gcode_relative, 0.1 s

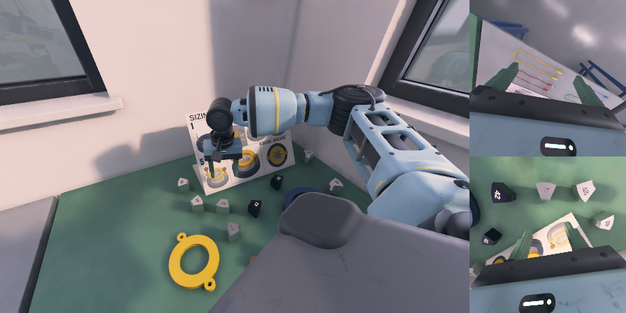R 498 -350 123, 0 0 -100, 62 78 0, 64. L 408 581 307, 0 0 -100, 0 100 0, 110. Base. Head -45 38. Camera 159 -61 539, 56 -56 -62, -71 -71 0

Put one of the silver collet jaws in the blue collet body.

T1 G91 G1 X19.9 Y13.0 Z1.0 A0.2 B0.1 C-0.7 S64.0
